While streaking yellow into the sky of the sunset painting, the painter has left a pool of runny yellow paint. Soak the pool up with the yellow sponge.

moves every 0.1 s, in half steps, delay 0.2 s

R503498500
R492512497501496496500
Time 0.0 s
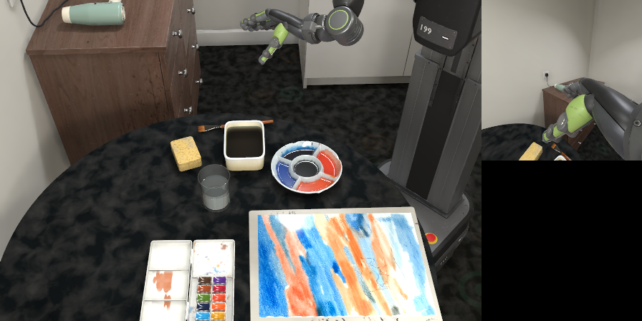C547 R501686515424564489461469587084t516498613i525600610m507602614r489602610l471598591e567631563

R476532492504490488500
R459556491506482482500
R449570488507476478500
R447576487507470475500
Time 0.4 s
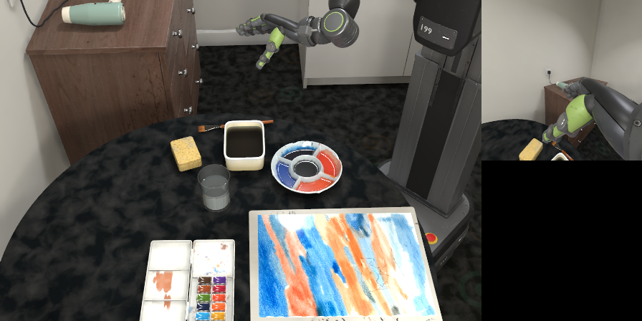C547 R496694513432571484451471582084t516498613i525600610m507602614r489602610l471598591e564633563

R447574487508466476500
R450572489506464479500
R451568492506462482500
R455566493505462484500
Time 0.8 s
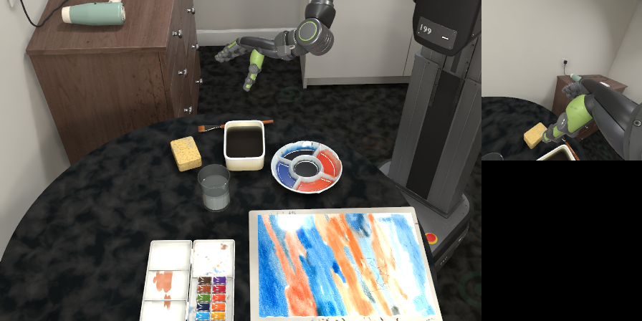C547 R486707511447581476432475569084t516498613i525600610m507602614r489602610l471598591e556639565

R454564494507460485500
R455562496507460488500
R457558497505460491500
R456558498505458494500
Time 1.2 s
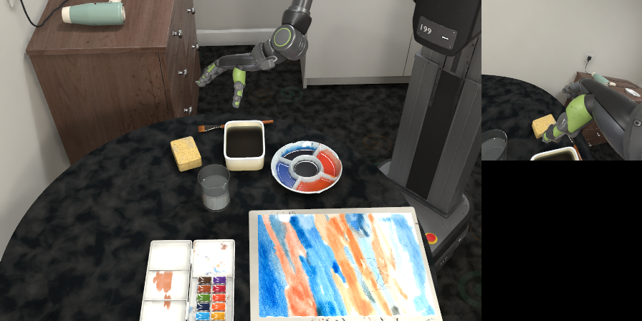C547 R476723509465588467412481544084t516498613i525600610m507602614r489602610l471598591e549645569

R454558500505458494500
R456556504505458496500
R459554504506458499500
R459554506506460502500
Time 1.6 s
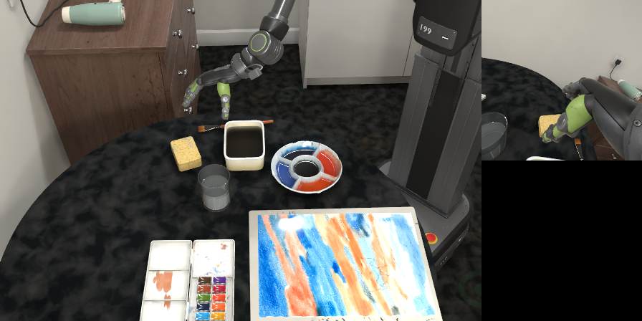C547 R468733509478590463403484520084t516498613i525600610m507602614r489602610l471598591e543653572

R459554506505460504500
R462554506504460508500
R465554509504460511500
R470552512506462512500
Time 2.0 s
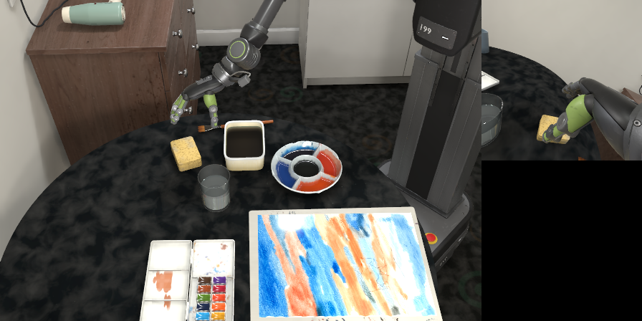C547 R459745510487591462402482491084t516498613i525600610m506602614r489602610l471598591e539664573

R475546513506466515500
R484532511506476512500
R491514508502490507500
hold
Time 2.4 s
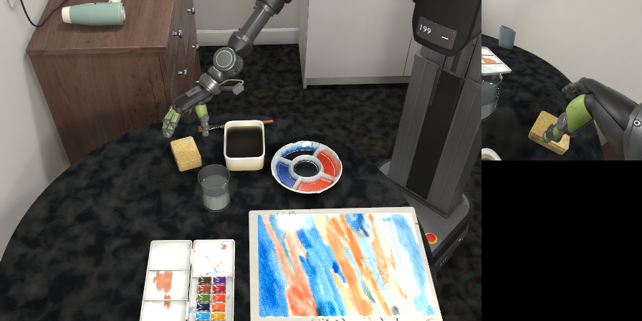C547 R454755512488592463409475467084t516498613i525600610m506602614r489602610l471598591e535679578

R503496500
hold
R503504500
R502526497
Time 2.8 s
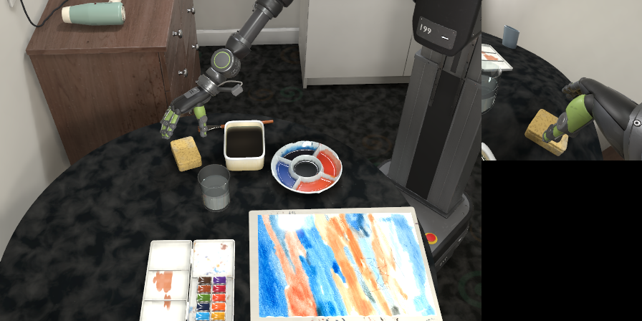C547 R454755512487592463409474468084t516498613i525600610m506602614r489602610l471598591e535680578

R501550496
R501566496
R501564498
R503552500
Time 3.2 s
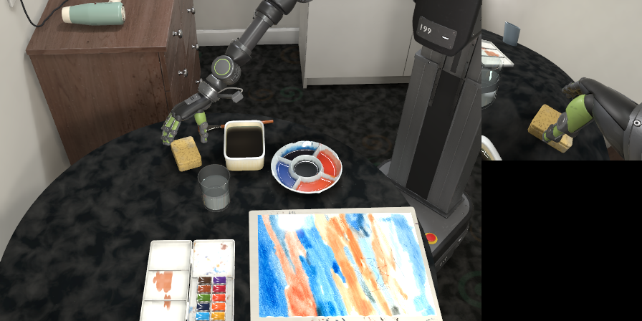C547 R454764512488592463409475467084t516498613i525600610m506602614r489602610l471598591e536689576

R502534501
R503516500
hold
hold
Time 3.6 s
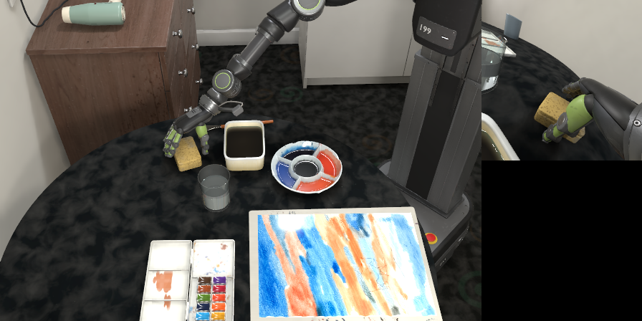C547 R453772512488592463409475468084t516498613i525600610m506602614r489602610l471598591e538697574

R503498500
hold
hold
Rt500506500i500495502m500494500r500494501l501496502
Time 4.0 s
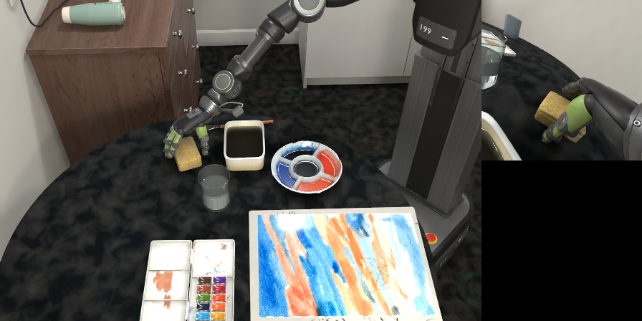C547 R453772512487592463409474468084t516498613i525600610m506602614r489602610l471598591e538698574

Rt500512500i500490503m500488500r500489501l501492504
Rt500511500i500490503m500488500r500488501
Rt500510500i500490502m500488500r500488500l500493503
Rt500510500i500489502m500490500r500495500l500492503
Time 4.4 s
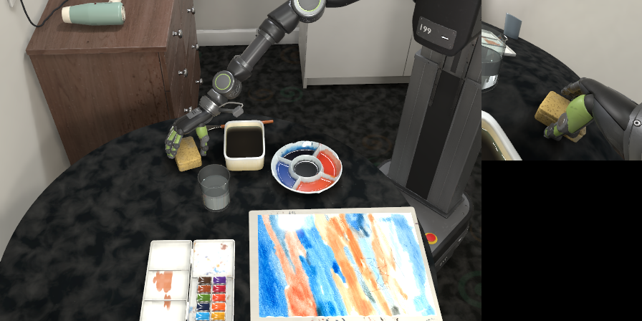C547 R454772512487592463409474468065t516509614i525591612m506590614r489590611l472590595e538698574

Rt500509500m500495500r500496500l500493503
R504482498t500504500i500498501m500495500r500495500l500499501
R507462498i500497501l500497501
R518438496t500503500r500497500
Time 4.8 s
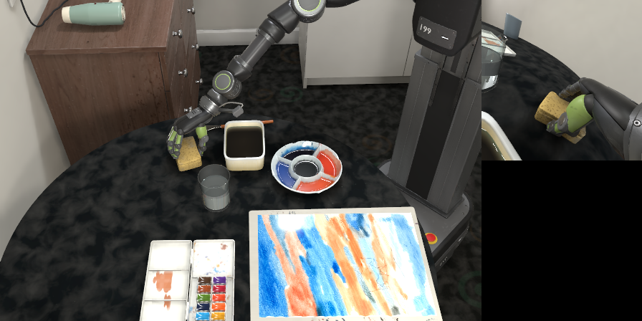C547 R454772511488592463409474467055t516513614i525584614m506585614r489585611l472584597e538697574

R535428494500498500500
R555426487499494502500
R574432479499490502500
R589440468499488502500e503450548
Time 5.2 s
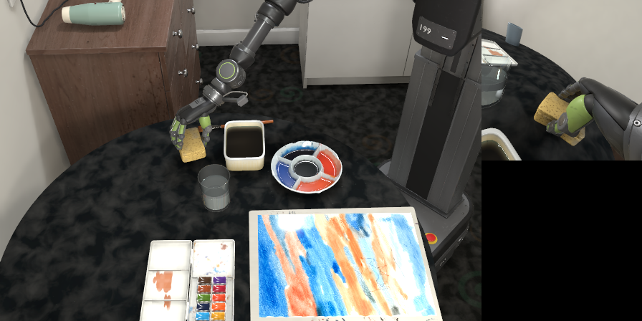C547 R459759510487592462410473466054t516512614i525582614m506583615r489583611l471582597e535682582

R595450463498486503500
R599460458496484505500t500500499i500503500
R600468453496482505500t500504500i500502500r500496500l501497501
R600474446498480503500t500510499i500498500m500497499
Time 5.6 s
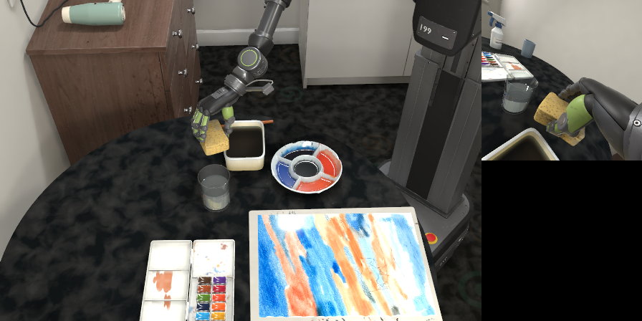C547 R480748502488590459414470458056t516511613i525584613m506583615r489582611l471582597e536675591

R598480442498480503500t500513499i499496500m500496499
R597486441499478502500i500496501r500497500l500498500
R595490437500478500500t500510499i500497500m500496500r500496500
R592494434501480498500t500510499i500496500m500495500r500496500l500497501
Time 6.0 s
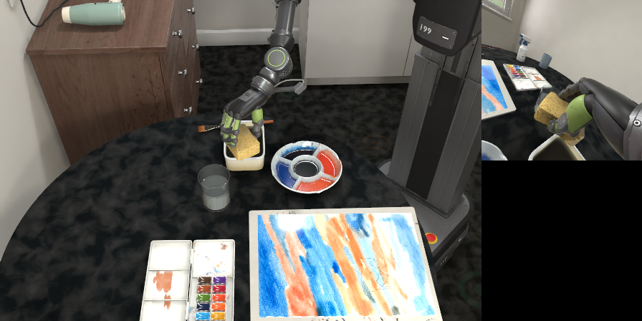C547 R497745492492590457421468448049t517516613i525582614m506581614r489580611l472579598e536673591

R588496432501480498500t500511499i500495500m500494500r500495500l500496501e498494453
R588502429502480497500t500509499r500494500l500495501e500496444
R586504425504480495500t500507499m500495500r500494500l500495501e503498434
R583510423504482495500r500494500
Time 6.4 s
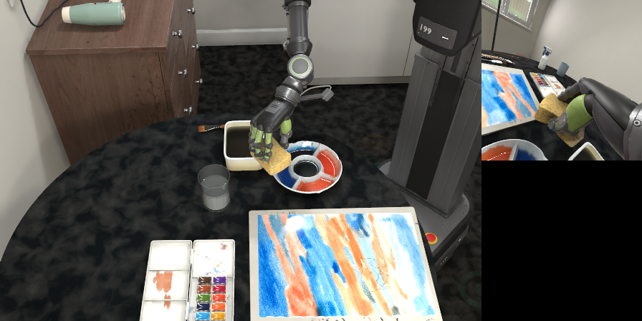C547 R515744478499590457428469437042t517519613i525576614m506577614r489576612l472576599e536671581

R578512419505484496500t499506499m500496500l500497500
R573522420504486498500t499506500
R570528417503488500500t499506500r500496499l500498500
R559538427501492498500
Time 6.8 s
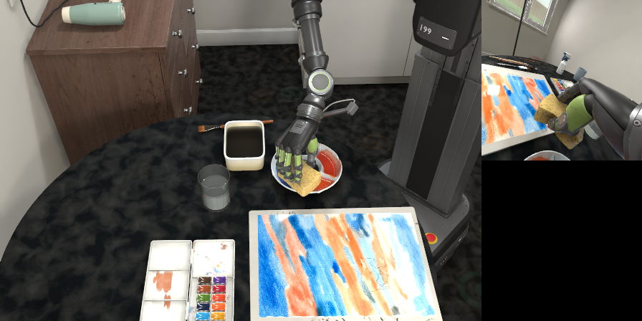C547 R531747462506592460435473428042t517517614i525575614m506575615r488573612l472572599e539671565

R546544437500494500500m500497499r500496500l501498500
R529546457i501500500m500496499r500496500l501498500
R516546477e510550475
R506534492m500497500
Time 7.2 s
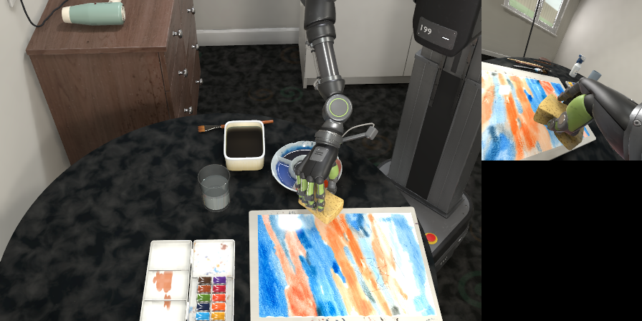C547 R541757449509592462439474425042t517516614i525574614m506574614r488571612l472571599e544678551

Ri500501500
Rl500499500
R503498500r500496499l500498500
hold
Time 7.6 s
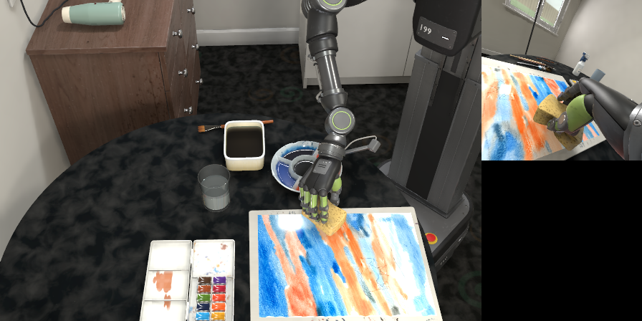C547 R541760448508592461439474425042t517516614i525574614m506574615r488571612l472570599e545682550

R502502501
R502516501
R503530502
R504542501
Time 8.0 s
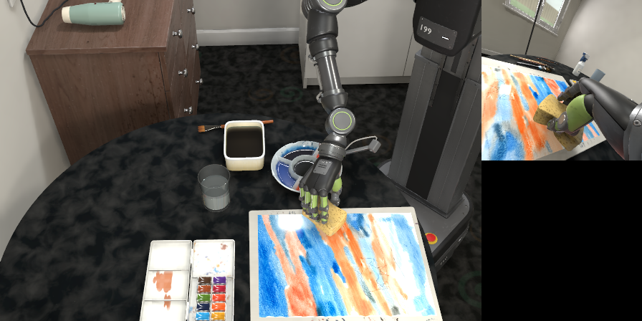C547 R541763448508592461439474425042t517516614i525575614m506573615r488570611l472569599e545683550

R503542502
R503536502
R502524501
R502514501
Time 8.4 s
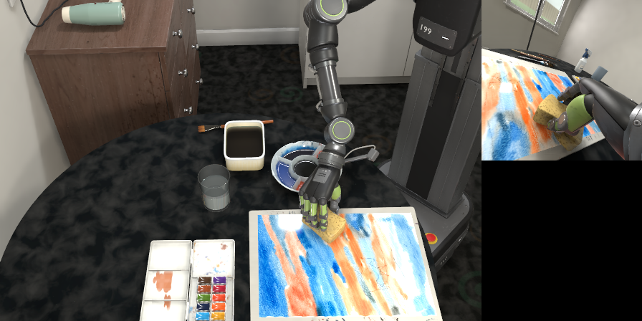C547 R541770449508592461439474425042t517516614i525575614m506573615r488570611l472569599e546690549

hold
Ri500499500r500499500
hold
hold
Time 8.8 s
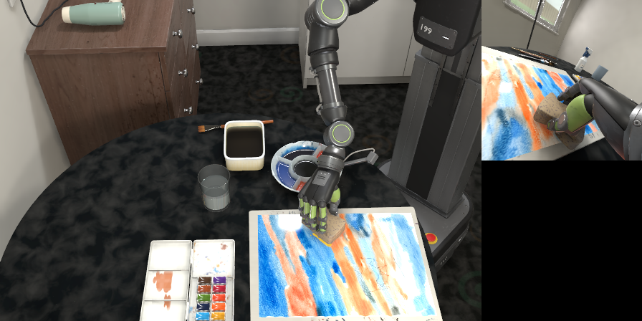C547 R541771449508592461439474425042t517516614i525575614m506574615r488570612l472569599e546691549

R503502500
R502486497
R503472490
R504468472
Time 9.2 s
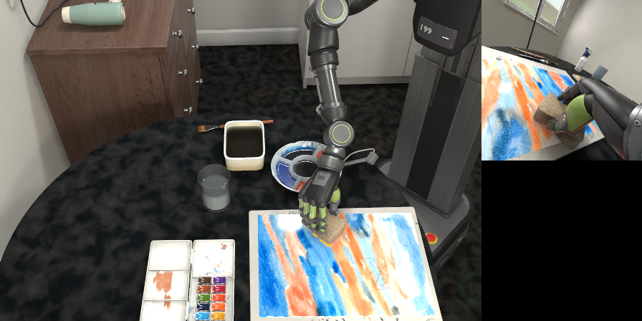C547 R541770448508592461439474425042t517516614i525575614m506574615r488571612l472569599e546690548

R508476458
R507498455
R505520464
R503530480
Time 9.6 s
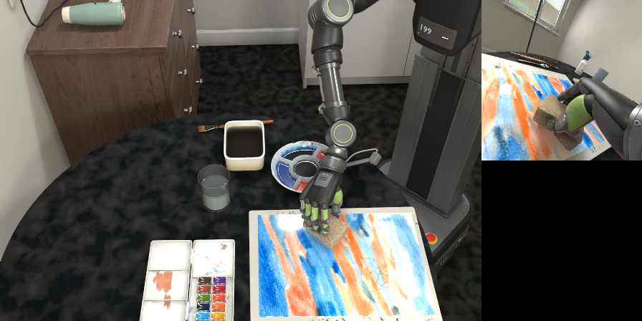C547 R542767440508592461439474425042t517516614i525575614m506574615r488571612l472569599e550688543

R502524491
R501514498
hold
hold
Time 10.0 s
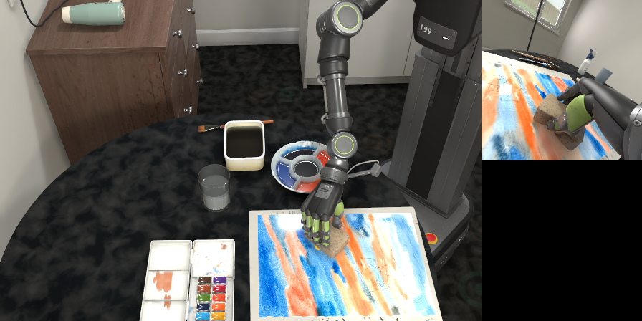C547 R542771438508592461439474425042t517516614i525575614m506574615r488571612l472569599e554693540

hold
hold
hold
hold
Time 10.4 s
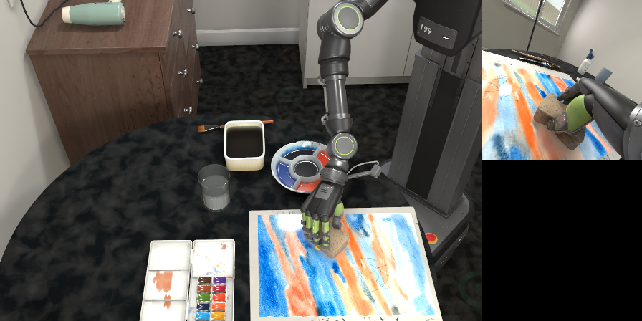C547 R542771438508592461439474425042t517516614i525575614m506574615r488571612l472569599e554693540

hold
hold
hold
hold
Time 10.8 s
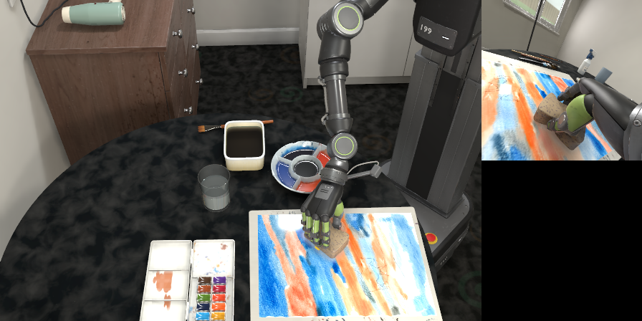C547 R542771438508592461439474425042t517516614i525575614m506574615r488571612l472569599e554693540

R502484504
R499462507
R491438518500502500500e469452527
R481426534e462438539
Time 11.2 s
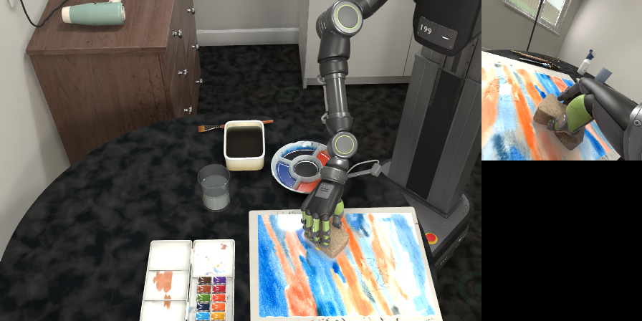C547 R542767439508592461439474425042t517516614i525575614m506574615r488571612l472569599e552690541

R470422555500506500500
R456428572497508500500
R445440584497512500500
R437452588496514502500e462468592
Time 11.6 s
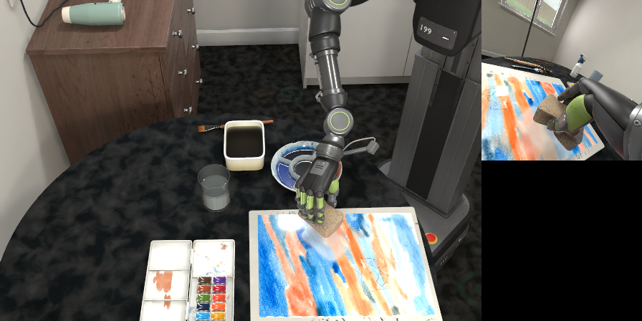C547 R534752451506591460435473429042t517516614i525575614m506574615r488571612l472569599e544677551

R431464588496514502500
R426472589496516502500
R422480587498516503500
R422486584498518503500
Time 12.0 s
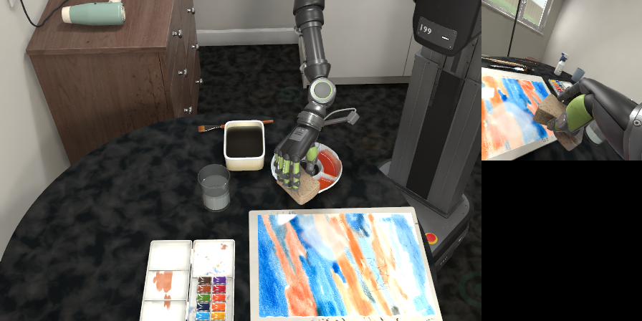C547 R522746466501590457429470436042t517516614i525575614m506574615r488571612l472569599e537672569

R417492580498518503500
R414494578499520502500e496508563
R411500575502520501500
R411504572503520500500
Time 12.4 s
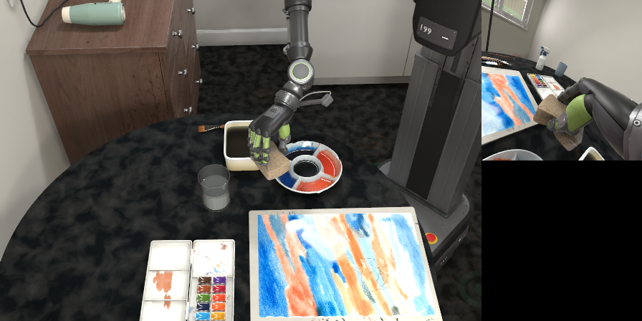C547 R502744484493589456421468447042t517516614i525575614m506574615r488571612l472569599e536672583

R408508566502518497500
R406514561502518497500
R405520560505518496500
R405528557505516496500
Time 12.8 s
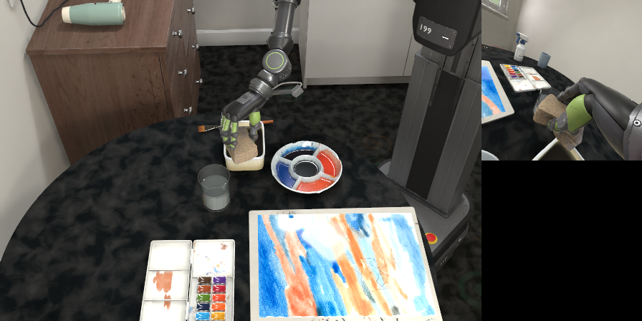C547 R485746496490590458415470456042t517516614i525575614m506574615r488571612l472569599e536673589

R405534550502514497500
R408546547502514497500
R418556537502512497500
R429564529503510500500
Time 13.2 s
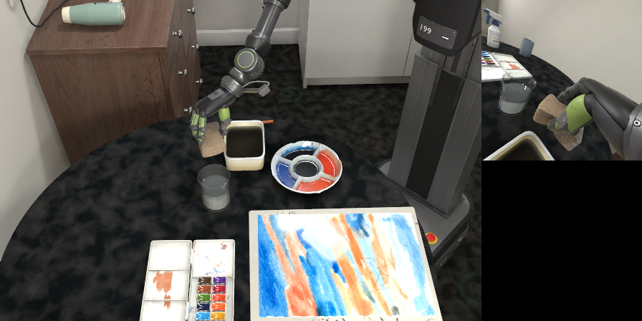C547 R466753507488592461410474464042t517516614i525575614m506574615r488571612l472569599e535677584

R451568517
R470566512
R488552506
R498536503
